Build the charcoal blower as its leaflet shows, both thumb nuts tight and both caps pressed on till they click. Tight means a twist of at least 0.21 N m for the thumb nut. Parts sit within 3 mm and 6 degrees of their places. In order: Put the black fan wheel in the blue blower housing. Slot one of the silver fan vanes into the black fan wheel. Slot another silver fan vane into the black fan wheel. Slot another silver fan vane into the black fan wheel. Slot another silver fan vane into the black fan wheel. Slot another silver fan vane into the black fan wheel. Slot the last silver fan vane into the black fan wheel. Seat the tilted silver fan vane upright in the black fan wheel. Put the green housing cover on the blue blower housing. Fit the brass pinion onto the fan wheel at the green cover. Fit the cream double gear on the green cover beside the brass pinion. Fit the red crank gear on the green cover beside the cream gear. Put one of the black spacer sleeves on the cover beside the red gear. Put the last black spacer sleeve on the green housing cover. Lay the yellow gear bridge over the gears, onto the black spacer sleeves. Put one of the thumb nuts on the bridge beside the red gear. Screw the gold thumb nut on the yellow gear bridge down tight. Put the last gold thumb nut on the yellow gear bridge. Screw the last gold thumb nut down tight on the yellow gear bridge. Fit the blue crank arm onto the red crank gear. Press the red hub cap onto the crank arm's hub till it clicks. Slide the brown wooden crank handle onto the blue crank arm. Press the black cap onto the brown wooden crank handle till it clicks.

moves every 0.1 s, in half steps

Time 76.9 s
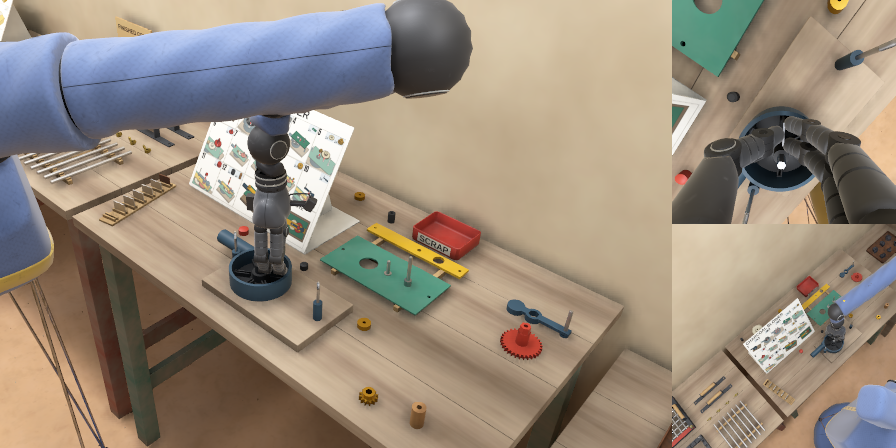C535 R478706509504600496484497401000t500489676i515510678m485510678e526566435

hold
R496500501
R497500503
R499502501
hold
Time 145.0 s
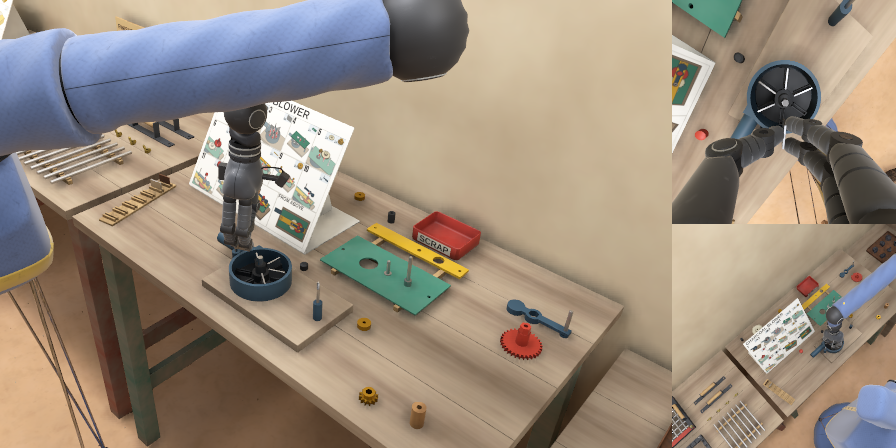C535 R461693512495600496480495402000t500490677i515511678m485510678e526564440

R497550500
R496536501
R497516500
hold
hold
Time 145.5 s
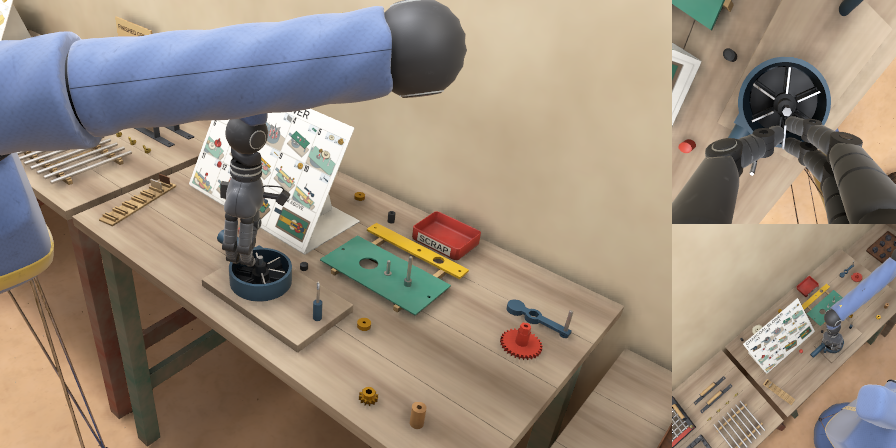C535 R462703512495600495479494402000t500489677i515511678m485510678e526570443

R497498500
hold
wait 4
R496496501
hold
hold
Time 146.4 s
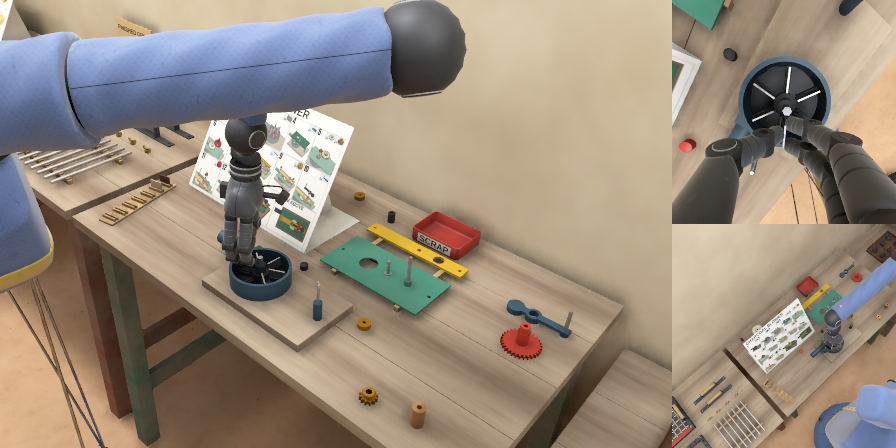C535 R461703512496600495479494402000t500490677i515511678m485510678e526570443

hold
hold
R496500501501504501500
R496504501
R497504503500504500500
R497502503
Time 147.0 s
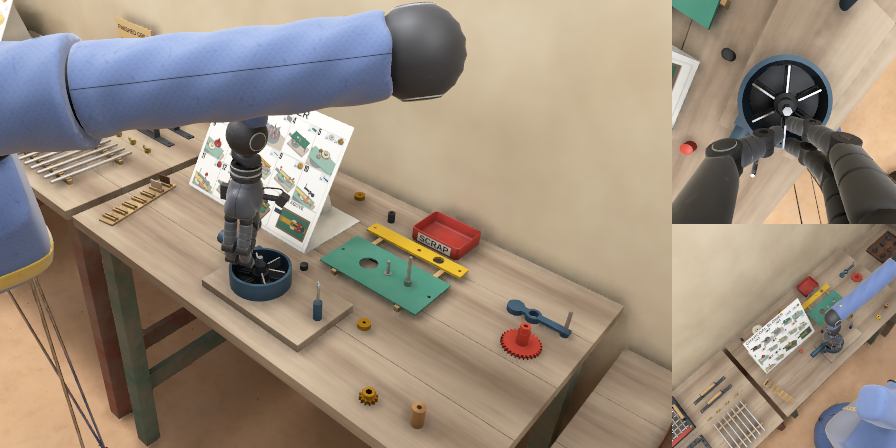C535 R461704513495600496477495403000t500490677i515511678m485510678e526571442

R496502501
R497504500
R499504499
R499502499
R497502500
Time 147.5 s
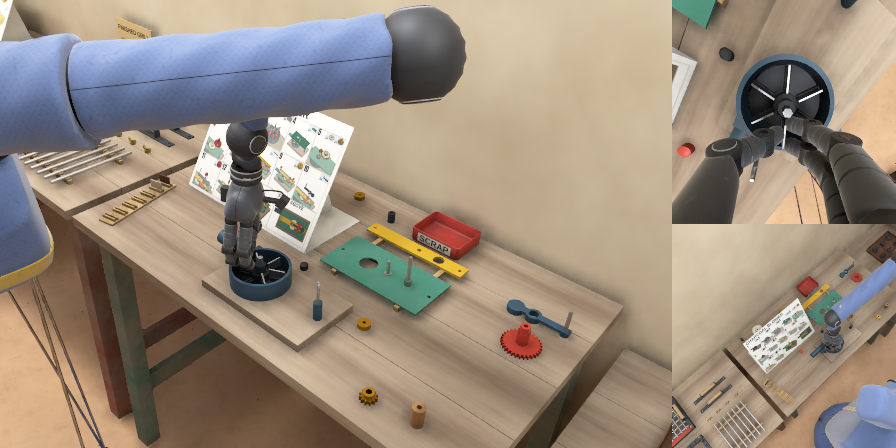C535 R461706513495600496477495403000t500490677i515511678m485510678e527572442

R497502500
hold
R497496500t500506497m500495498
hold
hold
hold
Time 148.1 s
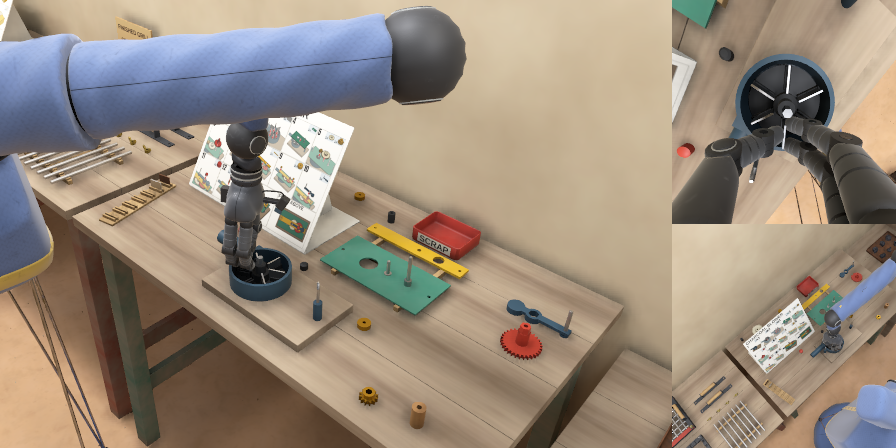C535 R461706512495600496477495403000t500489676i515511678m485510678e527572442

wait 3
R497498500
R497500500
R499500499
Rt500507497
hold
hold
Rt500508497i500494498m500494498
R497498500
hold
hold
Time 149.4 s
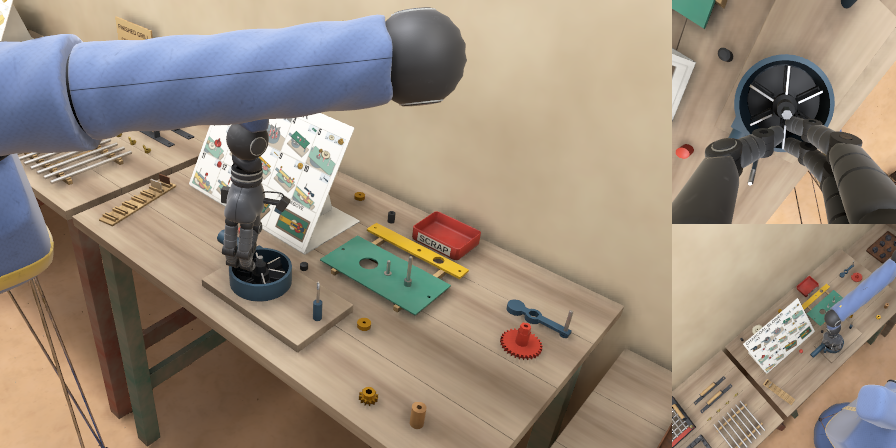C535 R462706512495600496477495403000t500489677i515511678m485510678e527572442

hold
R497500500
hold
R497502500
R496502501
R496502501
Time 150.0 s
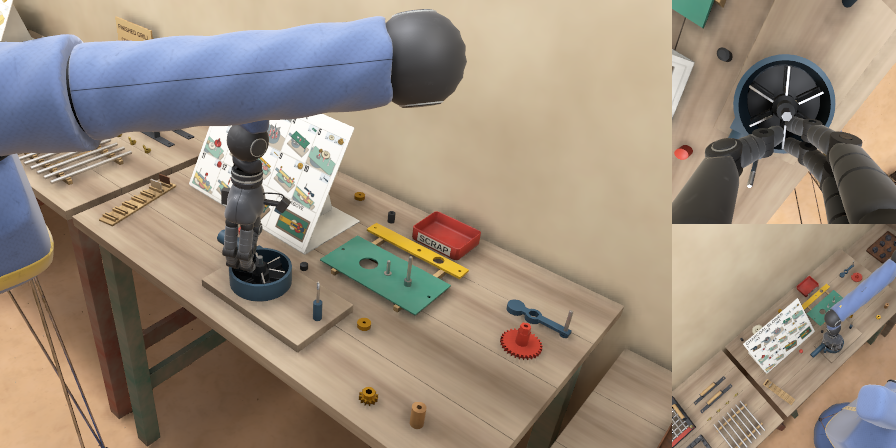C535 R462707512495600496477494403000t500489677i515511678m485509678e527573442

R496502501
R497504500
hold
R497496500
hold
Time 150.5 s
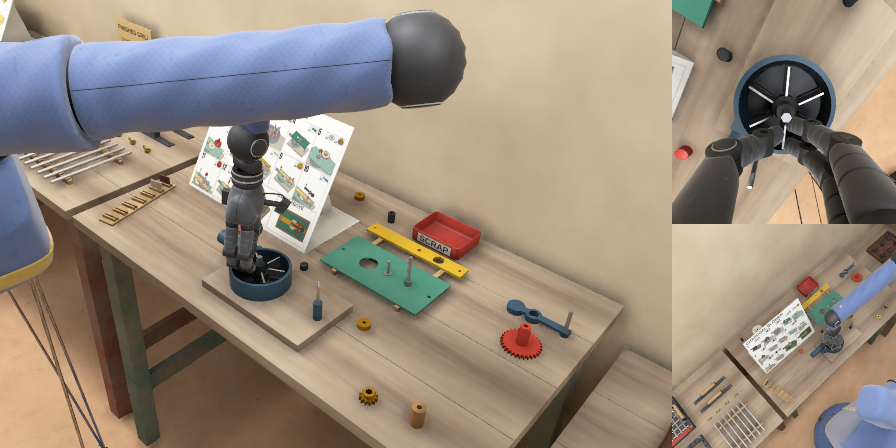C535 R462707512495600496477494403000t500489677i515511678m485509678e527573442

hold
hold
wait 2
Rt500504499i500497499m500497499
Rt500501500i500499500m500499500
Rt500499500i500502500m500502500
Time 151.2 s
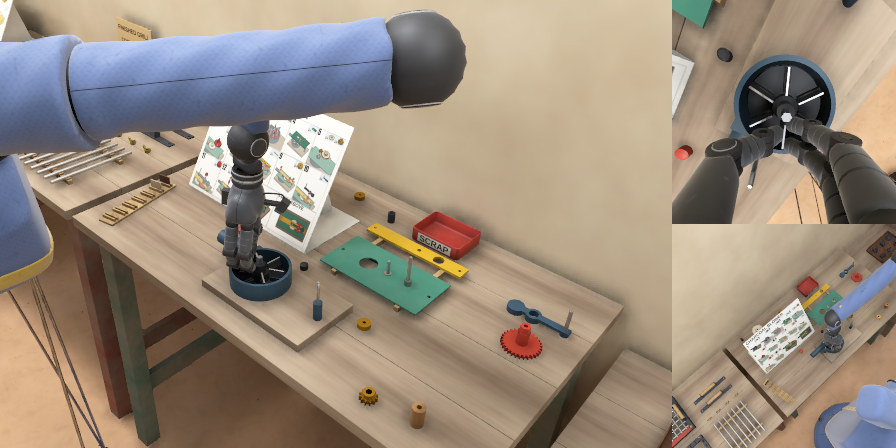C535 R462707512495600496477495403000t500488677i515511678m485510678e527573442

Rt500497500i500503500m500503500
hold
hold
R494498500i500499500m500503501
Ri500499500
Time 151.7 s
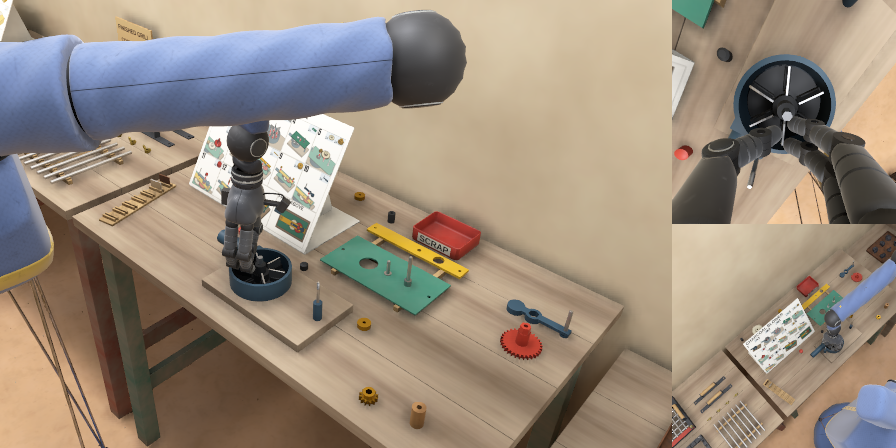C535 R462707512495600496477495403004t500486677i515514678m485510678e527573442

Rm500504501
hold
Rm500505501
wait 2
R496478498t500499500i500502500m500507502
R496456498m500508502
R496430501m500505501
R493418507m500499500e494446484
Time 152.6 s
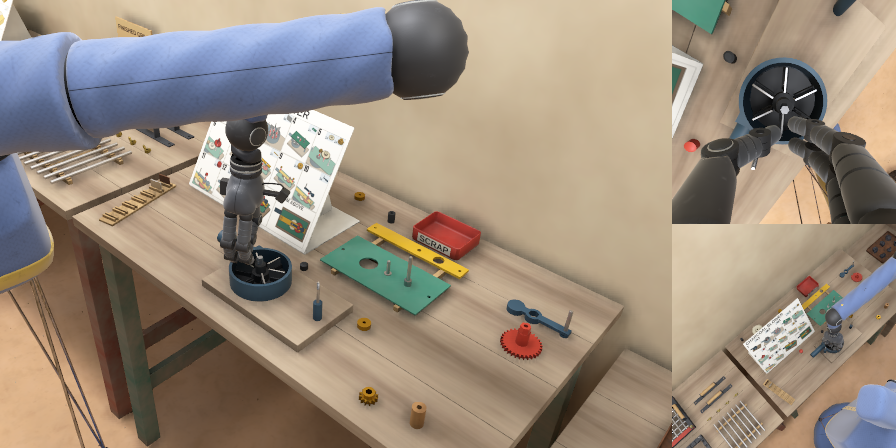C535 R461699512495600496477495403009t500485677i515515678m485518679e526568440

R479420516500502500500t500499499m500497499e490444504
R463436528499504499500
R443460544500506497500
R429480559502510496500
R418494564503512497500e477496608
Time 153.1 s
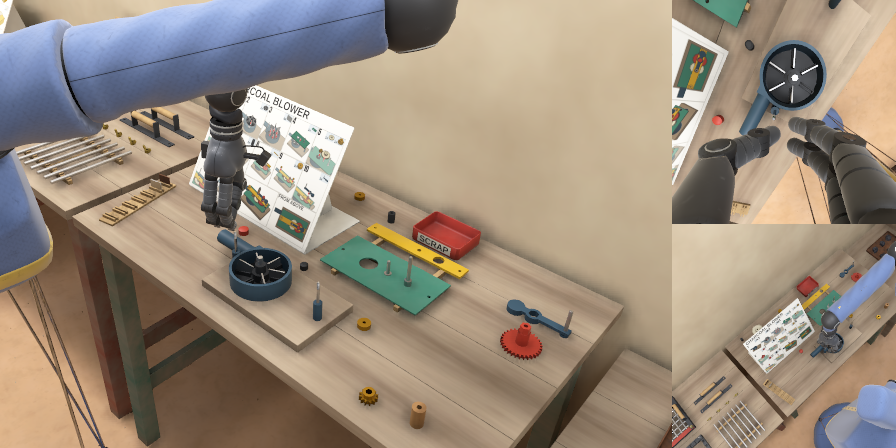C535 R451686521497600497472496404009t500484676i515515678m485515678e523558454

R415496564503510497500
R415496564503510497500
R415498564503510497500
R419500569503512497500e455502608
R423502573503510497500
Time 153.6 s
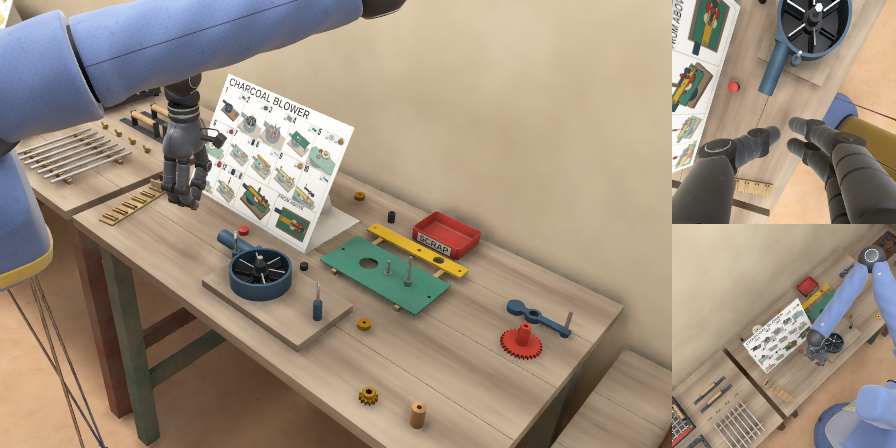C535 R432685536499600499464499407009t500484676i515515678m485515678e512557485

R430504580501508499500
R440510585500506500500
R446514590501506501500e453518579
R451516591503506500500
R451516591503506500500
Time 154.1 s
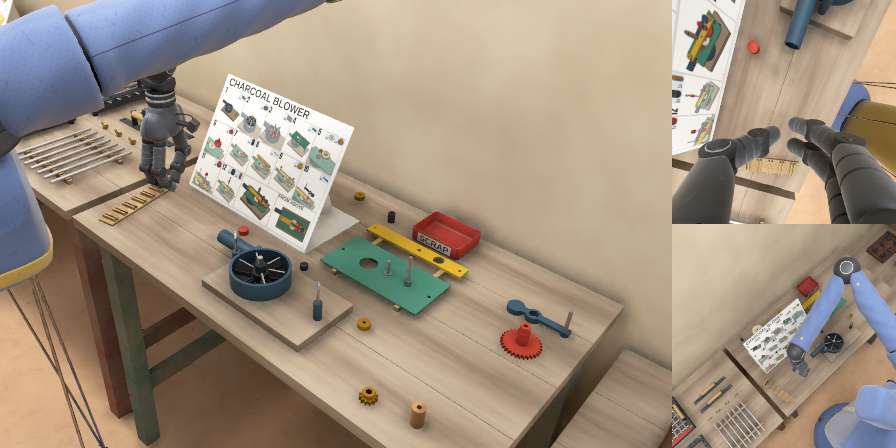C535 R414689561500600499457499410009t500484676i515515678m485515678e498560510

R448516591
R451516591501504499500
R453516591501506499500e443520565
R453516594503506500500e442518561
R453516591503506500500
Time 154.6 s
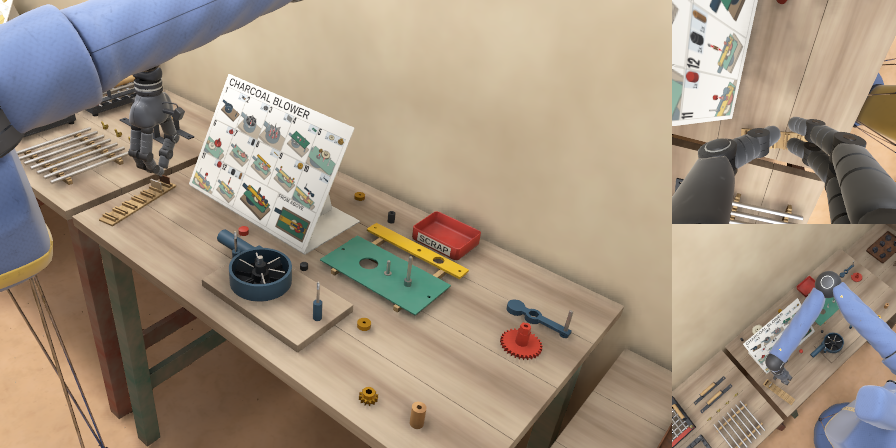C535 R402694586500600499452499412009t500484676i515515678m485515678e482566529

R458524582
R464534568501504499500
R477548546
R489558524
R497554506
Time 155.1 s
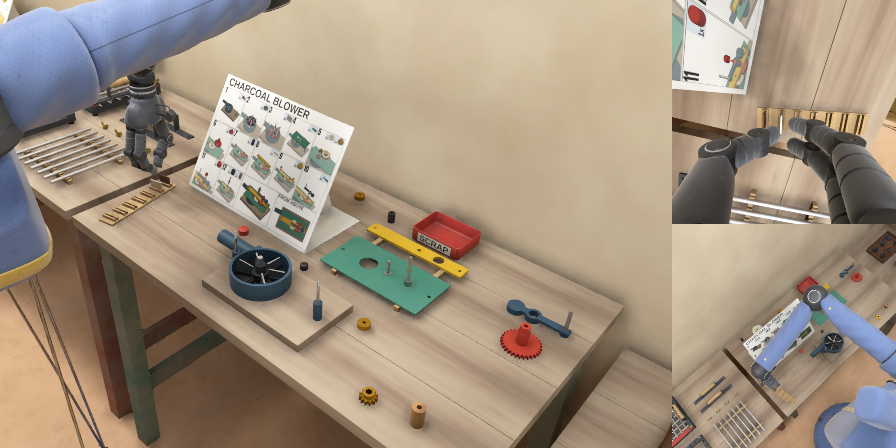C535 R394704601501600499450499414009t500484676i515515678m485515678e471575540

R499542499
R497520497503500500500
hold
R499498499
hold
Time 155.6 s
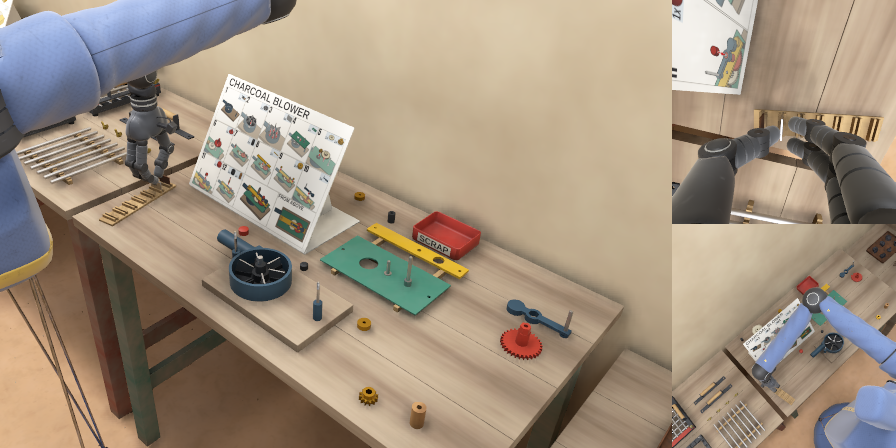C535 R394710601500600500450500414009t500484676i515515678m485515678e471579540

hold
hold
R499498499
R500498497
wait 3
R497500500
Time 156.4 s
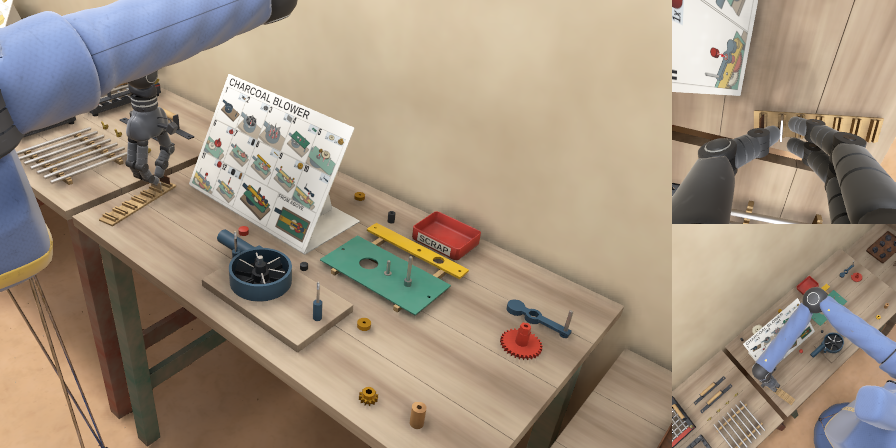C535 R394710601500600500450500414009t500484676i515515678m485515678e471579540

R499504501
R500506500
R500508500
R500506500
R499506501
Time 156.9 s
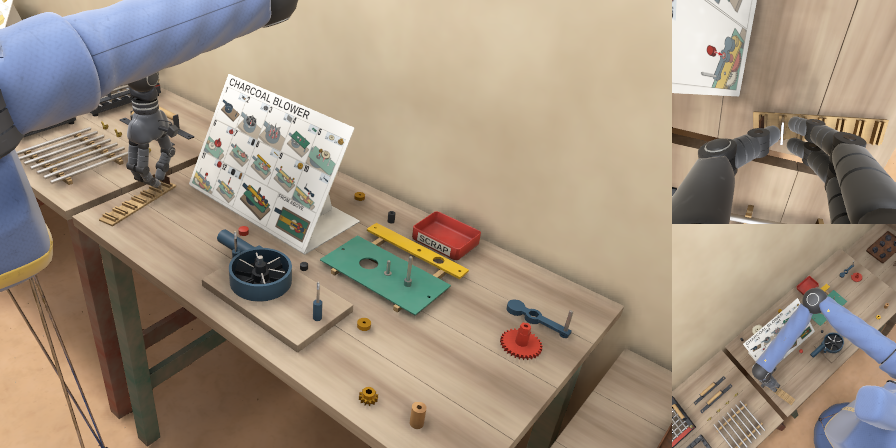C535 R395712601500600500450500414009t500484676i515515678m485515678e471581540

R497506500
R497508500
R499506499
R499506499
R499504499
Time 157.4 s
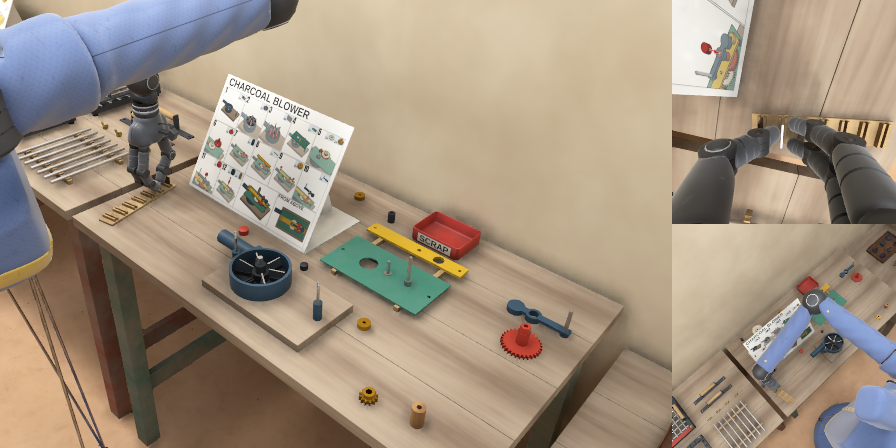C535 R395715601500600500450500414009t500484676i515515678m485515678e470582541

hold
hold
hold
Rt500504500i500494500m500495500
hold
Rt500504500i500494500m500495500
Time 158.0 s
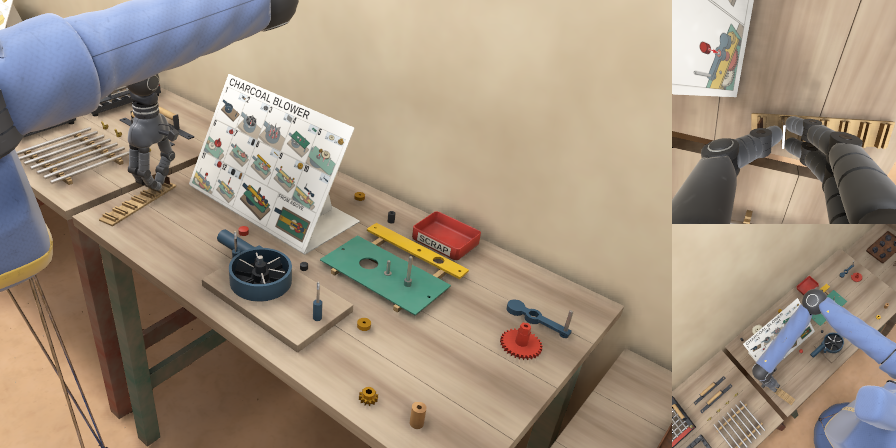C535 R395715601500600500450500414002t500487676i515511679m485511678e471582541

Rt500504501i500495500m500495500
Rt500501499i500498499m500499499
Rt500504498i500496498m500497498
Rt500507496i500494497m500495497
hold
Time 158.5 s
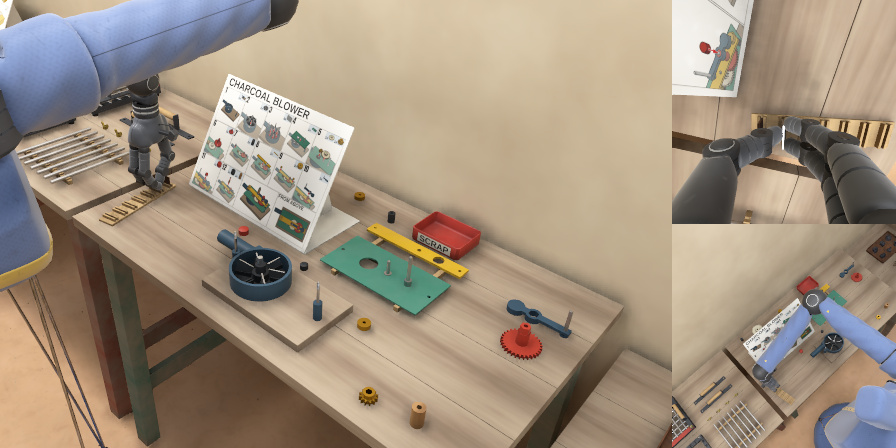C535 R395715601500600500450500414000t500488676i515509678m485510678e471582541

Rt500508497m500495498
R499488499t500507497e501490499
R500472500i500494497e504478496
R500450500e503466494
R499428499
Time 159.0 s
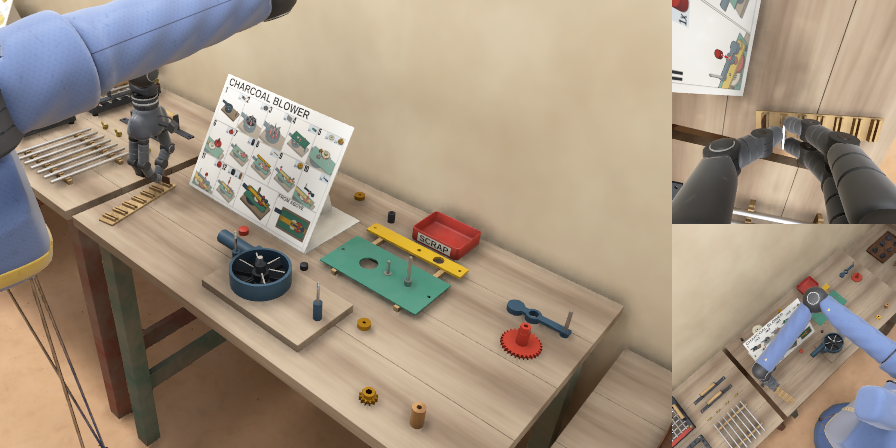C535 R395708601500600500450500414000t500488676i515509678m485510678e471578540

R503422489500498500500
R511426476500494500500
R522446456499486501500
R534462439497478500500
R543476428499472499500
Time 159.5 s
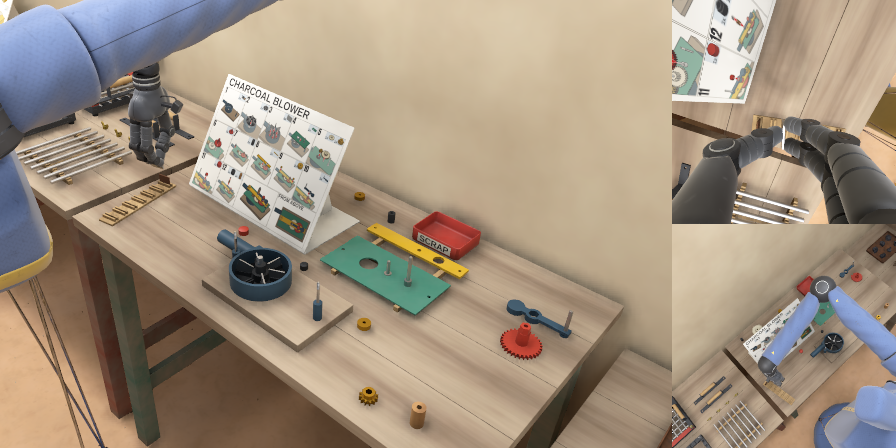C535 R400694593500600500458500409000t500488676i515509678m485510678e478566532

R547480421500472500500e555468442
R548484416499472501500
R545484416497472500500
R543486417497470500500
R545486419497470500500
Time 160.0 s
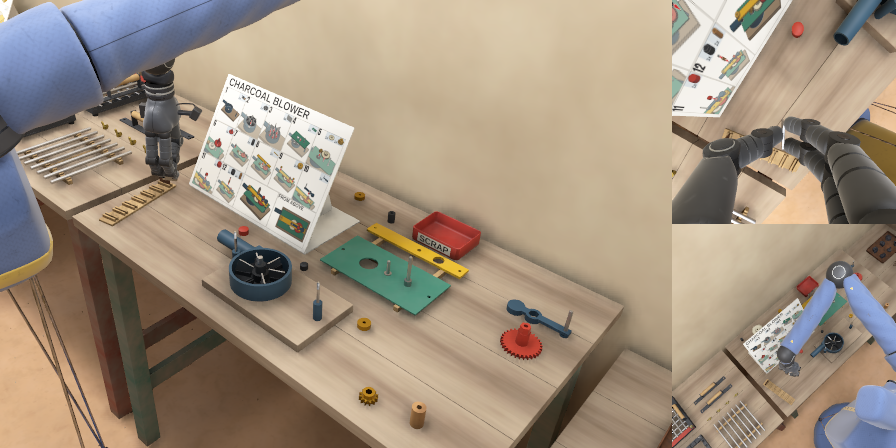C535 R414689569500600501486501401000t500488676i515509678m485510678e493559516

R546486420499472499500e549478429
R546486420499472499500e546476426
R545484419497472500500e547478421
R545484419497472500500e548482419
R548484419497472500500e545482413
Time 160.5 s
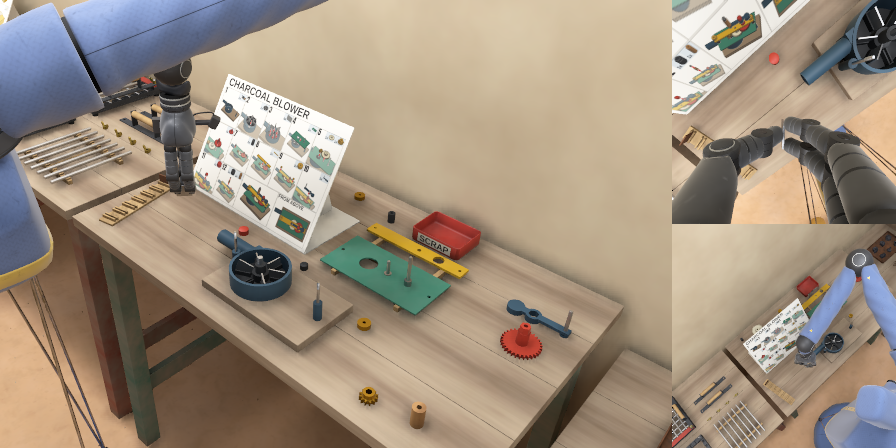C535 R425686550500600501510500400000t500488676i515509678m485510678e505553496

R546486420499472501500e544486409
R547486421500470500500e543488404
R550490424499470499500e538492405
R553496425496470498500e534498404
R557500429494468500500e533502405
